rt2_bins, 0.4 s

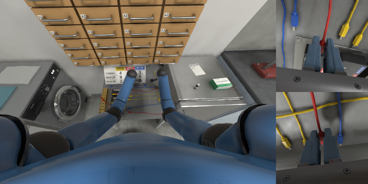R 571 -256 40, 1 -22 -97, 100 3 1, 12. L 553 67 52, -1 20 -98, -100 -8 -1, 12. Base. Camera 98 -4 794, 50 -2 -86, -4 -100 0

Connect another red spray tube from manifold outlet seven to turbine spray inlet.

0 119 187 138 180 128 121 255 120 183 153 78 123 149 255 128 128 128
